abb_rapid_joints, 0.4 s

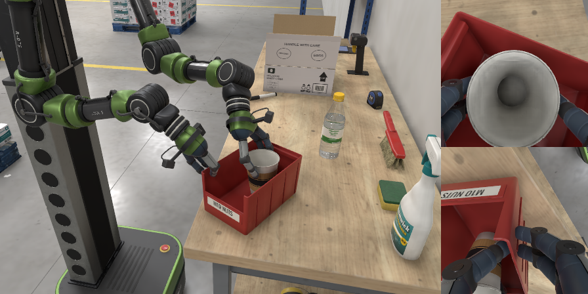R joints 9 -17 123 0 -52 -147, 477 -237 110, 34 29 -89, -82 55 -14, 0, tips 0 -7 145, 12 8 146, -12 8 146. L joints -36 25 76 30 -64 99, 599 -187 118, 45 -11 -89, -22 -98 0, 75, tips 0 46 145, 12 -47 147, -12 -46 147. Torso joints 771. Camera 663 -957 642, -18 83 -53, 98 21 -1
T_ROB_R: MoveAbsJ [9.1,-17.5,123.3,-0.3,-52.2,-147.3], vmax, fine, tool0;
T_ROB_R: g_MoveTo 0.0;
T_ROB_R: Set_thumb [0.0,-7.0,144.8];
T_ROB_R: Set_index [11.5,8.2,146.5];
T_ROB_R: Set_middle [-11.5,8.4,146.1];
T_ROB_L: MoveAbsJ [-36.0,24.6,76.4,30.3,-63.7,98.6], vmax, fine, tool0;
T_ROB_L: g_MoveTo 75.4;
T_ROB_L: Set_thumb [0.0,46.2,145.2];
T_ROB_L: Set_index [11.5,-46.7,146.6];
T_ROB_L: Set_middle [-11.5,-45.9,146.9];
Set_torso [770.6];

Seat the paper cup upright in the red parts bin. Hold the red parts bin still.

T_ROB_R: MoveAbsJ [9.0,-17.5,123.3,-0.4,-52.2,-147.2], vmax, fine, tool0;
T_ROB_R: Set_thumb [0.0,4.8,139.0];
T_ROB_R: Set_index [11.5,-1.7,142.4];
T_ROB_R: Set_middle [-11.5,-1.3,142.2];
T_ROB_L: MoveAbsJ [-36.1,24.2,73.6,30.9,-60.7,96.7], vmax, fine, tool0;
T_ROB_L: g_MoveTo 72.6;
T_ROB_L: Set_thumb [0.0,44.5,145.3];
T_ROB_L: Set_index [11.5,-45.3,146.6];
T_ROB_L: Set_middle [-11.5,-44.8,147.0];
